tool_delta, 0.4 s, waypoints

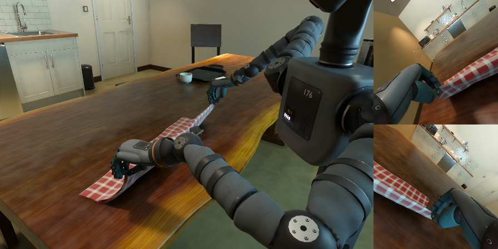R 136 394 1077, -21 97 11, -86 -24 45, 0, tips 15 43 122, 21 57 125, 4 58 125, -12 52 122, -27 55 109. L -141 393 532, -38 90 20, 80 43 -41, 0, tips 15 -43 122, 21 -56 126, 4 -54 124, -12 -50 122, -27 -52 109. Camera 1277, 1 43 90, 100 -3 0

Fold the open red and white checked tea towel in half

R500453521503500499500t501510496i499491497m500495498r500500500l500500500 L500550513493500500500t501490496i499509497m500501500l500500500
